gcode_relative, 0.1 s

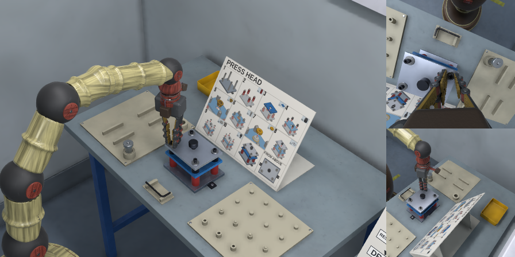R 623 -49 124, 0 0 -100, -21 98 0, 20. Base. Camera -514 -1050 1470, 59 47 -65, 62 -79 -1

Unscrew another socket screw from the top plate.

G91 G1 X0.0 Y0.0 Z0.0 A0.0 B0.0 C0.0 S0.0
